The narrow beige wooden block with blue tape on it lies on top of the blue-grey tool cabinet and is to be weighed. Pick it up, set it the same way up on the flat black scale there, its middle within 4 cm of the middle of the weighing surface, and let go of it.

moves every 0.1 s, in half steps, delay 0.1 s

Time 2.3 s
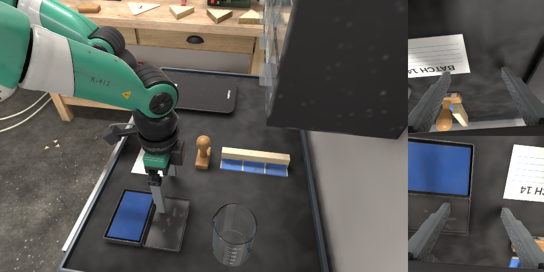C545 R483621330500600500515500599080e445517308 L481621375547588493514500599080e404529387

hold
L512494502501498498500
L530486502502496496480
L560474502501494494500
L587464503502492492468
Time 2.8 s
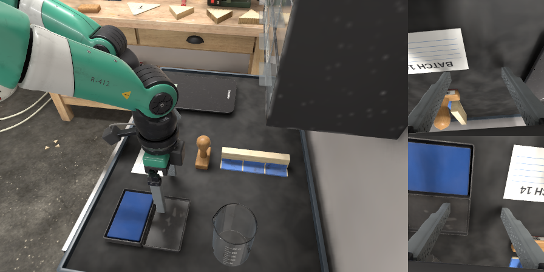C545 R483621330500600500515500599080e445517308 L485619376549587494513499599070e406530387

L606456501501490489500
L614456494502490488500
L612458480500492487500
L610464463500496487500
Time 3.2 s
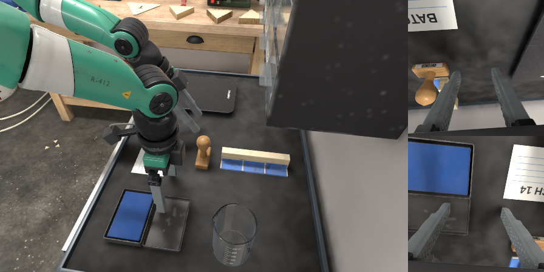C545 R483621330500600500515500599080e445517308 L505611374555583498507498600048e416531385

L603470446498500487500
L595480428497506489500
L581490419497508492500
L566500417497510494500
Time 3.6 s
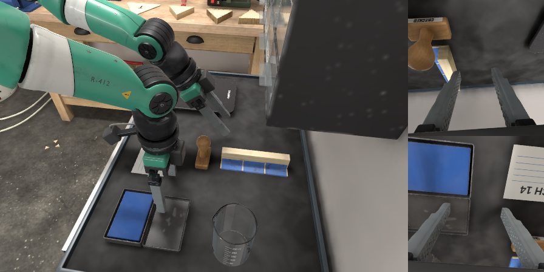C545 R483621330500600500515500599080e445517308 L519608365560580496509498600048e430531382

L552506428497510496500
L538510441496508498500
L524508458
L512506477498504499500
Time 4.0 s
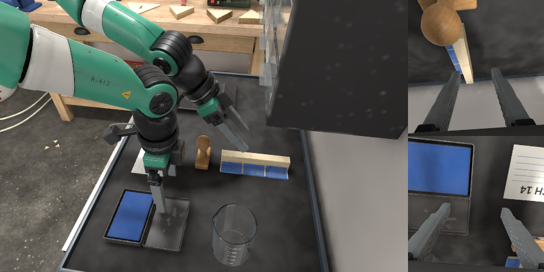C545 R483621330500600500515500599080e445517308 L527610354561579492513500599048e440529377

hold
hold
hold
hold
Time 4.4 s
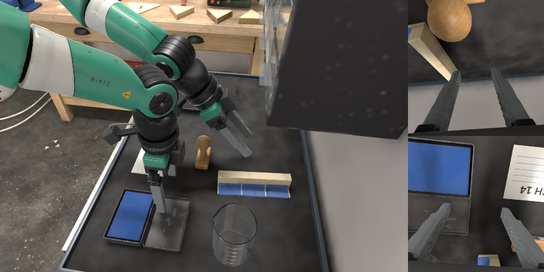C545 R483621330500600500515500599080e445517308 L527610353561579491514500599048e441529377

R504498500501500498500 L502498501
R524494497504498493500 L505496498500498500500
R548486496507494486500 L510492494499496497500
R568480491511488474500 L512490486500496496500
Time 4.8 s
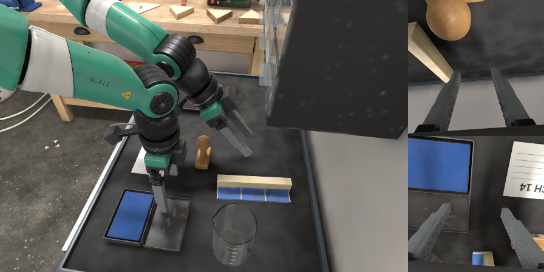C545 R486621330503600502514498599080e445518307 L528609353561579492513500599048e441528376

R577474486513484466500 L514486482499494493500
R568470479513480459500 L512484477499494493500
R552466475511478458500 L511482470498494495500
R525462466507478456500 L508482463498496495500
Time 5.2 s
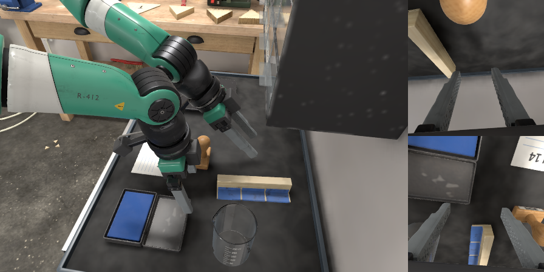C545 R498615326525596511500488599080e436524299 L530607349564576494510500600048e442528375

R504456454505478455500 L506482458498496495500
R480446440501478455500 L503482452499496493500
R462438426496478457500 L501480446499494493500
R453436421492480460500 L499480445499496493500
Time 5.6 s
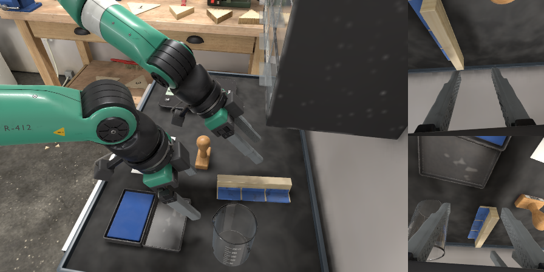C545 R496608318543589516487489598080e416531289 L531604342567574495508500600048e443527371

R454440424488484462500 L500482448501496494500
R463450437489488469500 L500484457500496496500
R473460452490492477500 L501488469500498496500
R485474472494494486500 L500492482499498497500
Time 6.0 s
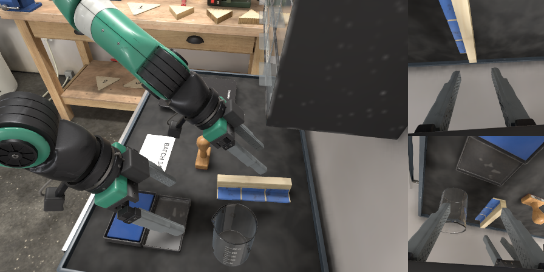C545 R489599307557580515477498597080e398531283 L530601335569572496506500600048e445526367

hold
hold
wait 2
R500502500 L500502500
R500512500e500510500 L500510500e500510500
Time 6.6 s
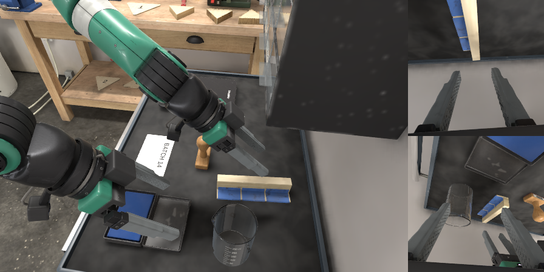C545 R488597306560579515476500597080e395531283 L531601334570571496505500600048e445526367

R500528500e500526500 L500526500e500526500
R500546500e500542500 L500546500e501542498
R500556500e500552500 L500558500e504550497
R500558500e500556500 L501558498e504554497
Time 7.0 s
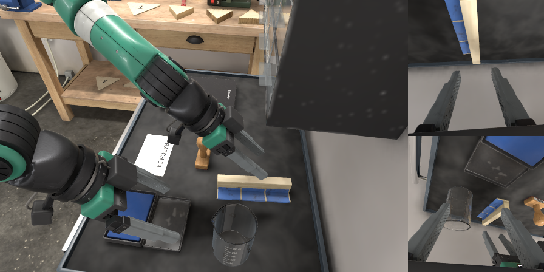C545 R488603306560579515476500597080e395536283 L530607334570571496505500600048e445531366

R500548500e498554499 L501548498e497556501
R500532500e498538499 L500532500e496540503
hold
R500504500 L500504500
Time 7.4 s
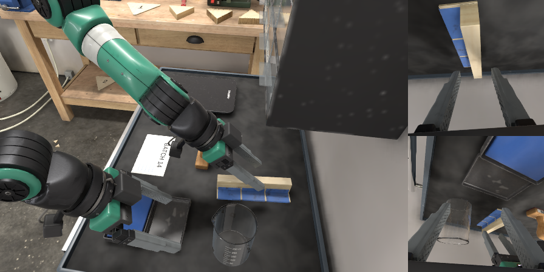C545 R488610306560579515476500597080e395543283 L531613333570571496505500600048e445538367

hold
hold
L500518500
L502532501500500500492
L502538501
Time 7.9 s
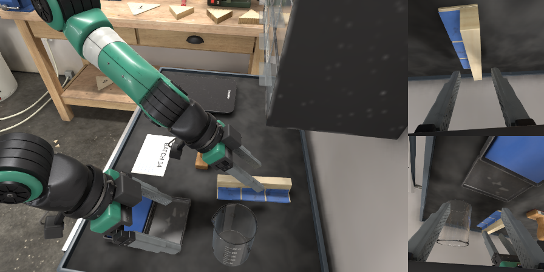C545 R488610306560579515476500597080e395543283 L531615334570571496505500600048e446537365

L500530500
L498520499
L498510499
hold
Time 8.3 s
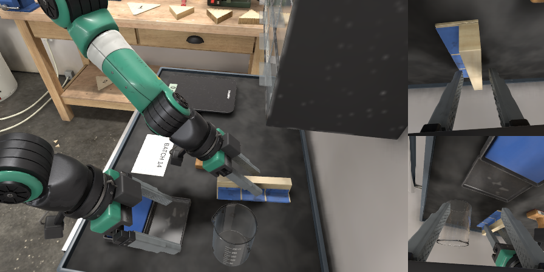C545 R488610305560579515476500597080e395543283 L531619334570571496505500600040e450535363

L500500500500500500460
L500500500
hold
hold
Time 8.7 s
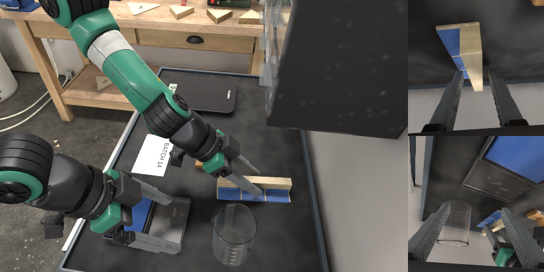C545 R488610306560579515476500597080e395543283 L531619334570571496505500600024e450535362

hold
hold
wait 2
L505482512
L512466529500498500500
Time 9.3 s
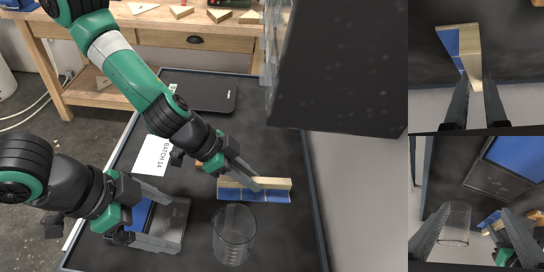C545 R488610305560579515476500597080e395543283 L531619334570571496505500600017e450535363

L519452562500490500500
L523446594500484500500
L518452620500478500500
L509460633501478498500
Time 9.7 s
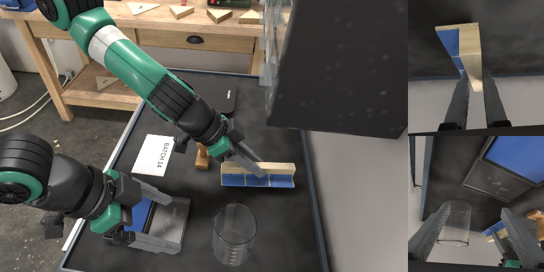C545 R488610305560579515476500597080e395543283 L534612344570572500500500600017e443540372

L497468639501478498500
L484476641501480498500
L472480639501480498500
L461486638503480499500
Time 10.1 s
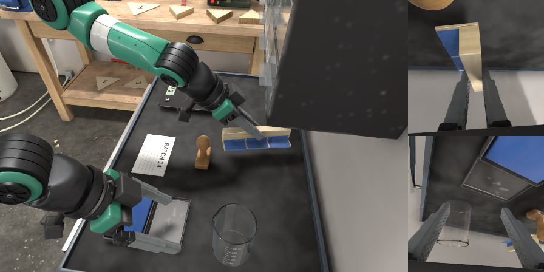C545 R488610306560579515476500597080e395543283 L532607369569572509487501599017e434543380

L454490634503482499500
L446494632503482499500
L436496629501482498500
L429500625501482498500
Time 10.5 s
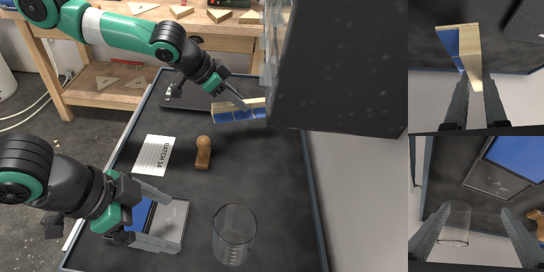C545 R488610306560579515476500597080e395543283 L525605388568572515478500598017e423544384

L425504621500482500500
L422508617502482501500
L424512605502480501500
L432514591503482499500
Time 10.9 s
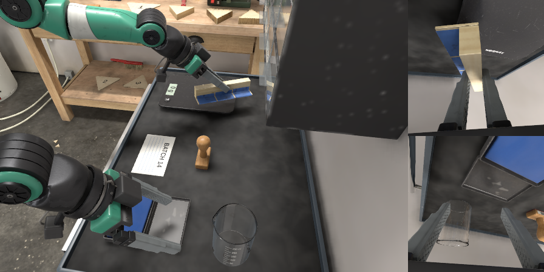C545 R488610306560579515476500597080e395543283 L513606408567572521469501595017e414544382

L445516570
L459514553502492501500
L476510533
hold
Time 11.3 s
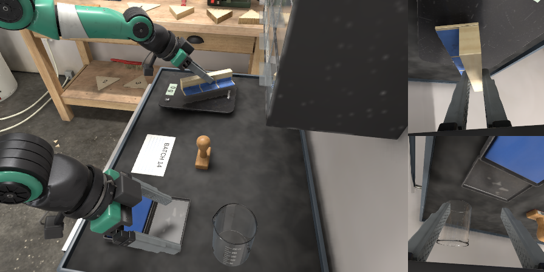C545 R488610306560579515476500597080e395543283 L504608419565571526463500593017e412543380

hold
L499500502
hold
hold
L500514500
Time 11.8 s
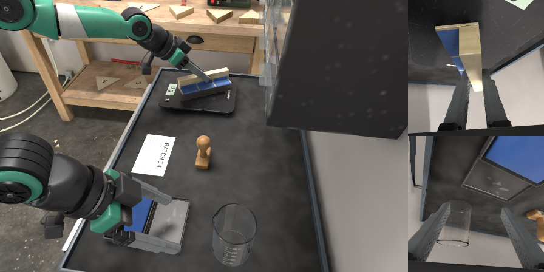C545 R488610306560579515476500597080e395543283 L503609420565572527462500593017e412543380

L500526500
L500532500
L498530499
L500522500
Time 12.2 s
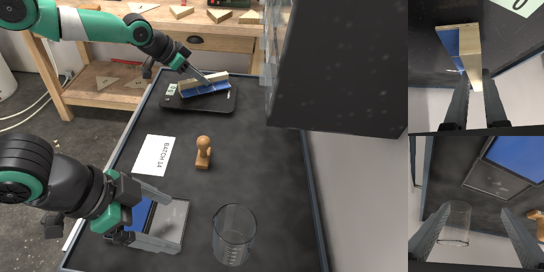C545 R488610305560579515476500597080e395543283 L503614420565571527462500593017e413543380

L500516500
hold
hold
hold
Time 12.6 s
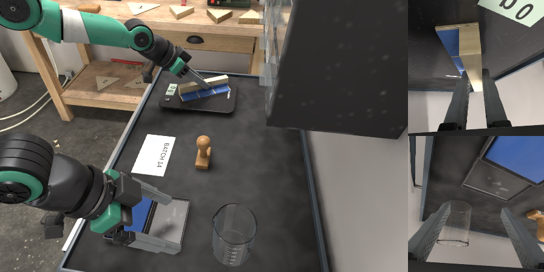C545 R488610305560579515476500597080e395543283 L504615420565571527462500593017e414544381

L500500500500500500515
hold
hold
hold
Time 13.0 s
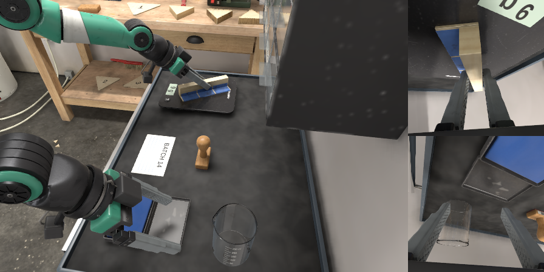C545 R488610306560579515476500597080e395543283 L504615420565571527462500593032e414544381

L498496499500500500517
L495476497
L488450496500500500515
L478418491
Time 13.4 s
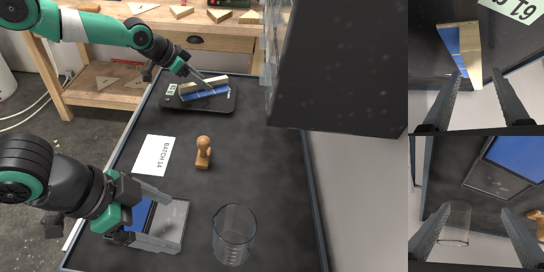C545 R488610306560579515476500597080e395543283 L503612420565571527462500593061e412543380

L466400487500500500509
L456400481
L453414482
L466442487
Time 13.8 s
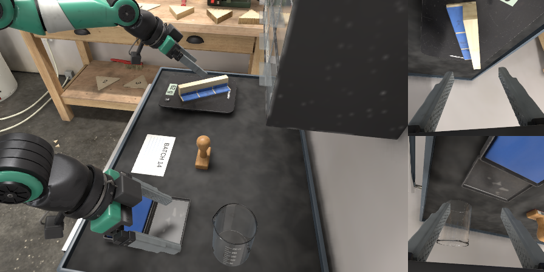C545 R488610306560579515476500597080e395543283 L495595417564572526462500593070e402541375

hold
L495490497
hold
hold
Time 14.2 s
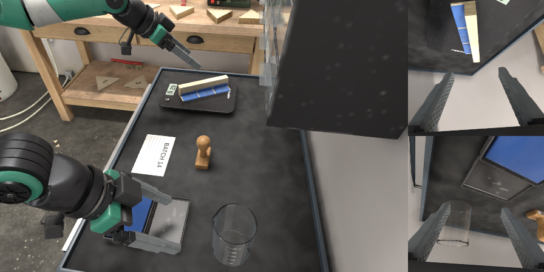C545 R488610306560579515476500597080e395543283 L494593416565572527462500593070e400540374

hold
hold
hold
hold
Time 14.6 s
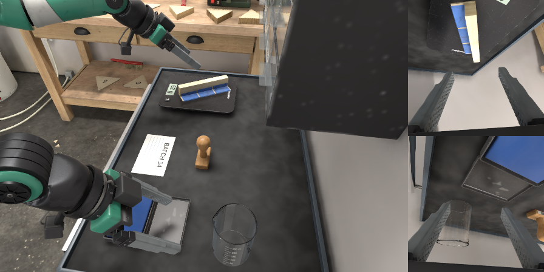C545 R488610306560579515476500597080e395543283 L494593416565571527462500593070e400540374

hold
hold
hold
hold
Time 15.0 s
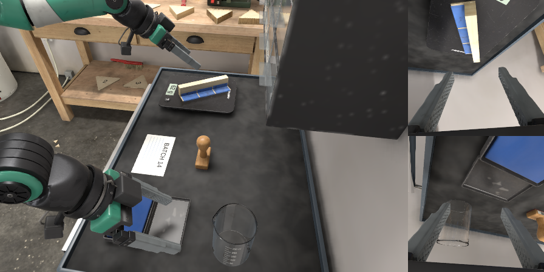C545 R488610306560579515476500597080e395543283 L494593416565571527462500593070e400540374

done
